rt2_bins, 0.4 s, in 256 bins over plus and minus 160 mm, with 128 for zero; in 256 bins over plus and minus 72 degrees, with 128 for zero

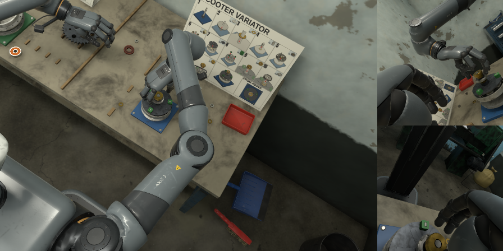R 574 -57 131, 0 0 -100, -90 43 0, 60, tips 17 5 124, 27 81 125, 6 81 125, -13 40 67. L 599 191 185, 16 -51 -84, -25 81 -54, 31, tips 17 -23 123, 26 -70 124, 6 -71 125, -15 -71 121. Base. Camera 103 -277 1106, 41 7 -91, 52 -84 17

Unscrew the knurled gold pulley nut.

0 128 128 127 128 128 66 147 128 133 128 128 125 128 128 124 127 128 128 127 128 128 128 128 128 128 173 128 128 128 128 128 128 128 128 128 128 128 128 128 128 128
